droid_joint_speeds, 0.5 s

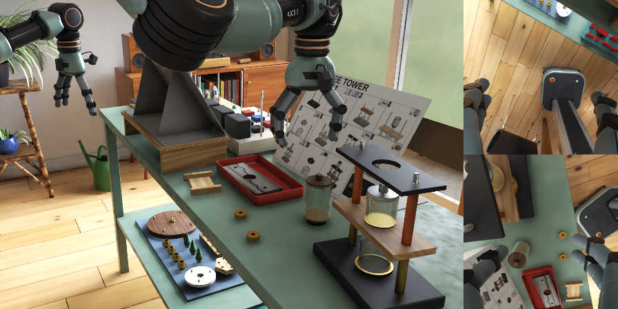R joints -1 49 98 49 -95 -136, 416 -471 250, 0 0 -100, -79 61 0, 83, tips 0 -51 146, 12 49 147, -12 48 147. L joints -4 0 110 0 -106 90, 389 238 193, 0 0 -100, 0 -100 0, 126, tips 0 75 145, 12 -74 147, -12 -74 147. Torso joints 940. Base. Camera -304 -889 525, 72 60 -36, 64 -77 0

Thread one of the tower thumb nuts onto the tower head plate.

[-0.07, -0.59, -0.10, -0.60, 0.10, 0.04, 0.51, 0.000, 0.020, 0.000, 0.000, -0.014, 0.000, 0.000, -0.014, 0.000, 0.00, 0.00, 0.00, 0.00, 0.00, 0.00, 0.00, 0.000, 0.000, 0.000, 0.000, 0.000, 0.000, 0.000, 0.000, 0.000, 0.000, 0.000, 0.000, 0.000]
